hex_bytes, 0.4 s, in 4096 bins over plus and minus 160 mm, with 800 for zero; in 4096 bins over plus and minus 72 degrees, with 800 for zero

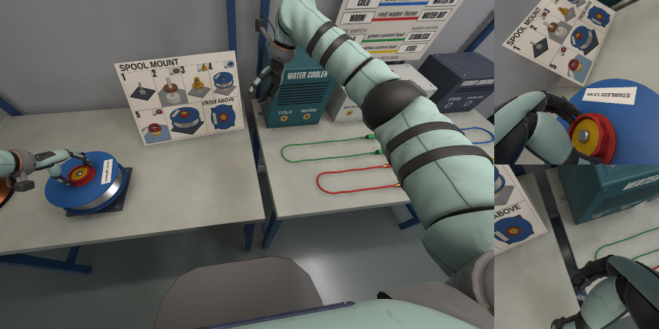R 34 345 480, -67 62 -41, 53 79 32, 50, tips 13 8 105, 20 71 105, 5 71 106. L -499 489 300, 1 100 0, -29 0 -96, 56, tips 13 -5 105, 20 -74 106, 6 -73 106. Base. Camera 610, 1 83 56, 100 -1 0

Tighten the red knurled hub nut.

8008008008008008006308008008008008008008008008008027FE8288008028645958027CC7FF7FA8157FF7FF8097FC800800800
